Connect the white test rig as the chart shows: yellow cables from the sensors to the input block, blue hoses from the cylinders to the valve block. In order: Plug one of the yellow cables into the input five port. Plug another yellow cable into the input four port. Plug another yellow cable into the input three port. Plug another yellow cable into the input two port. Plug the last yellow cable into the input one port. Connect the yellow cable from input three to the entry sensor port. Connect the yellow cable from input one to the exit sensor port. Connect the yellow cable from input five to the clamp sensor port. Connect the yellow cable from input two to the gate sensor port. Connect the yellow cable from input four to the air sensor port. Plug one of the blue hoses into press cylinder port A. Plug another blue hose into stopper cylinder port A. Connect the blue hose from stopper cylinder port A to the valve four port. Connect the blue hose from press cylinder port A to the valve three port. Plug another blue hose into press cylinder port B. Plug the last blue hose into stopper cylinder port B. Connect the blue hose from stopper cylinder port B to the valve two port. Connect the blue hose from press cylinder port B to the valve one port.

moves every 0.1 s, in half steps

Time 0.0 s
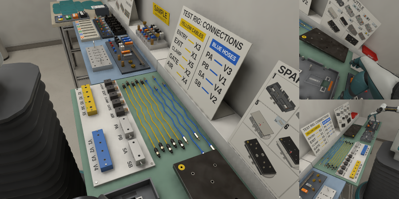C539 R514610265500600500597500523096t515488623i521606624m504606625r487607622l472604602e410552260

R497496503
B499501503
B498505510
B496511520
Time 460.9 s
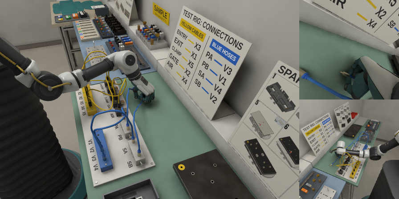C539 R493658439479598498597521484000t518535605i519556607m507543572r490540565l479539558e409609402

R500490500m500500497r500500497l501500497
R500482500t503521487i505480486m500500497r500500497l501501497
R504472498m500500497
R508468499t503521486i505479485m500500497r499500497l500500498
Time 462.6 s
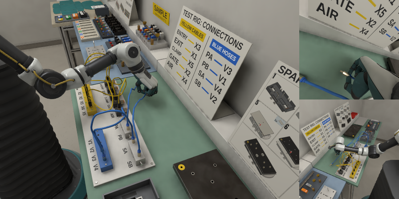C539 R496649438479598498597521484000t518536606i519556608m507545562r490542556l478541551e413607402

R492466503498492496500
R487432502494484492500
R488400495488478489500
R490388481482478487500
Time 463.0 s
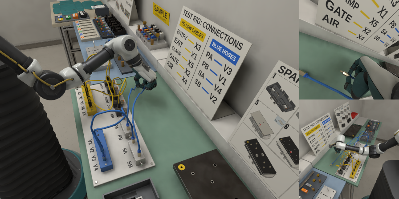C539 R495639438483598493598516492000t518536606i519556608m507545562r490542556l478541551e413607400

R489384461476478485500
R482388444471478485500
R471398430464480484500
R462404422458482482500
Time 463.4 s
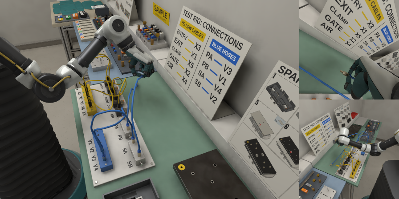C539 R493618428497596473600505505000t518536606i519556608m507545562r490542556l478541551e415606394

R453414417455486479500
R449416416454492476500
R442426415454496473500
R432436414454500473500
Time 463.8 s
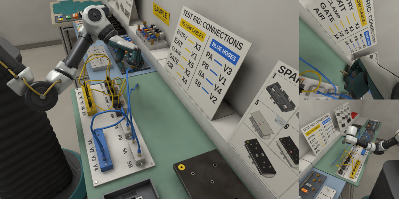C539 R484602410514584447599491512000t518536606i519556608m507545562r490542556l478541551e411607383

R418450415454504476500
R410466418456506477500
R403490423459508483500
R401512424462508488500
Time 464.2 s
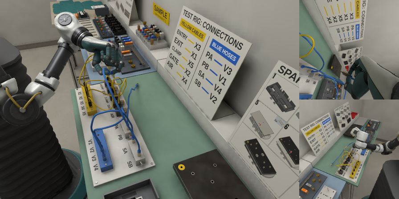C539 R468595393524562425597480514000t518536606i519556608m507545562r490542556l478541551e398609369

R403536426463506497500
R409556428462500501500
R420574430463490505500
R439588436464480508500
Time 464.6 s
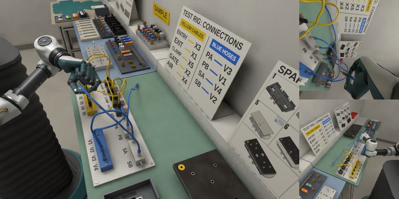C539 R451603378525542413597482519000t518536606i519556608m507545562r490542556l478541551e376607352

R478602449467464511500
R516610466473452513500
R544602480480448514500
R555590489487454512500
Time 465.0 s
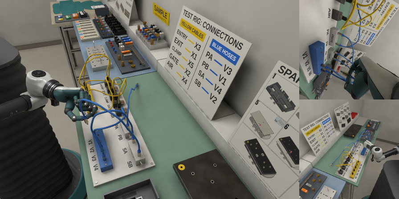C539 R452623370546528416588496547000t518536606i519556608m507545562r490542556l478541551e368592334

R544572496492468509500
R525560498496482507500
R509544502499492504500
R502530504
